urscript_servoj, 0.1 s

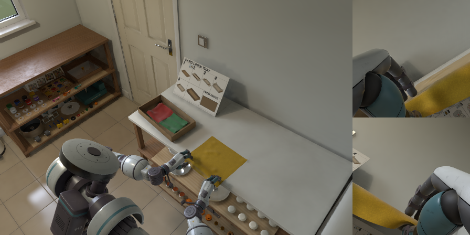R joints 59 64 -60 125 -59 -55 110, 709 -230 798, 88 10 -46, 46 5 89, 18, tips 21 38 153, 30 76 154, 6 76 155. L joints 72 33 -70 125 -35 -79 77, 709 -5 799, 75 -2 -66, -66 2 -75, 28, tips 22 -34 153, 30 -81 155, 6 -83 154. Torso joints 308. Base. Camera -57 -802 2293, 47 53 -71, 71 -70 -6
servoj([1.0254, 1.1084, -1.0443, 2.1789, -1.0284, -0.9524, 1.9240]) # right
rq_move(217) # right
set_thumb([0.021, 0.038, 0.153]) # right
set_index([0.030, 0.076, 0.154]) # right
set_middle([0.006, 0.076, 0.155]) # right
servoj([1.2631, 0.5832, -1.2243, 2.1821, -0.6144, -1.3722, 1.3377]) # left
rq_move(196) # left
set_thumb([0.022, -0.034, 0.153]) # left
set_index([0.030, -0.081, 0.155]) # left
set_middle([0.006, -0.083, 0.154]) # left
set_torso([0.308])
set_base([0.000, 0.000, 0.0000])

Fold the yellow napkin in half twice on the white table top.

servoj([1.0259, 1.1075, -1.0448, 2.1769, -1.0258, -0.9504, 1.9244]) # right
rq_move(219) # right
set_thumb([0.022, 0.039, 0.152]) # right
set_index([0.030, 0.075, 0.154]) # right
set_middle([0.006, 0.075, 0.154]) # right
servoj([1.2886, 0.5788, -1.2054, 2.1967, -0.5016, -1.4043, 1.3008]) # left
rq_move(202) # left
set_thumb([0.022, -0.035, 0.153]) # left
set_index([0.030, -0.080, 0.155]) # left
set_middle([0.006, -0.082, 0.154]) # left
set_base([0.000, 0.000, 0.0003])
